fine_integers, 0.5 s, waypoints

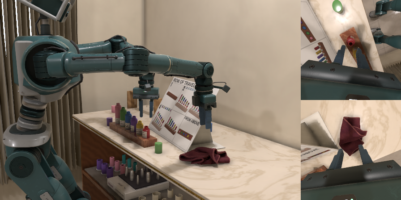R 619 -246 150, 7 1 -100, 3 -100 0, 45. L 437 0 138, -1 -3 -100, -93 36 0, 32. Base. Camera 142 -1433 497, 21 96 -20, 98 -21 0
61911,-24558,15026,-31338,-480,-1171,4470,43654,-38,13752,17691,-25664,230,3196,0,0,0

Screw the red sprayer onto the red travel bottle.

61913,-24576,15043,-31362,-451,-1168,4470,43691,-83,13807,17590,-25735,227,3196,-801,1713,-464
